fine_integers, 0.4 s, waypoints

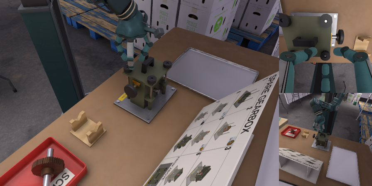R 203 -375 205, 0 -1 -100, -97 -25 0, 44, tips 0 -31 152, 26 15 153, -26 15 152. Base. Camera 120 -893 571, 14 69 -70, 98 -19 1
20266,-37471,20468,24767,-19215,160,4357,0,-3062,15221,2562,1479,15253,-2602,1502,15225,0,0,0

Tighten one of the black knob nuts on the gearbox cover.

18805,-35803,17715,25858,-17799,58,4526,0,-3104,15233,2672,1538,15278,-2677,1599,15250,2,0,5
